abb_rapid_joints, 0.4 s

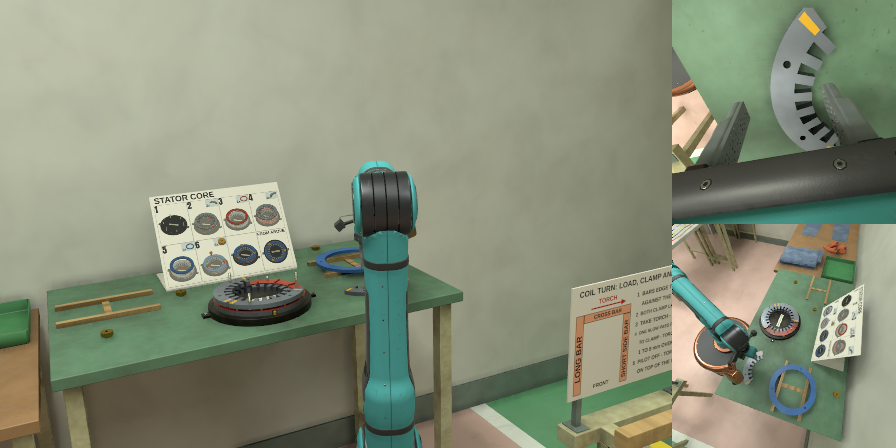R joints 33 -12 115 0 77 68, 453 -249 77, 0 1 -100, 98 -18 -1, 69. Base. Camera -961 764 641, 82 -52 -24, -55 -84 -5
MoveAbsJ [32.6,-12.1,115.1,0.4,77.4,68.0], vmax, fine, tool0;
g_MoveTo 69.5;
Set_base [0.0,0.0,0.0];

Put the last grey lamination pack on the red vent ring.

MoveAbsJ [36.4,-10.1,115.3,0.1,74.7,64.3], vmax, fine, tool0;
Set_base [-0.2,-0.1,0.0];
